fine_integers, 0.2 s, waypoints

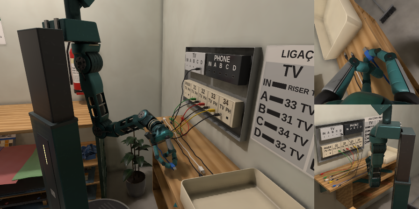R 103 -485 56, -23 -66 -72, 23 68 -70, 24, tips 0 29 106, 13 8 153, -14 8 153. Base. Camera -421 -826 493, 75 60 -30, 63 -78 1
10329,-48478,5626,-4642,-27616,11181,2377,0,2948,10648,1329,767,15334,-1363,787,15340,0,0,0

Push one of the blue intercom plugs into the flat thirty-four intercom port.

10578,-48369,6686,-4296,-27624,12537,886,0,2938,10604,249,179,14758,-242,275,14841,-5,0,0
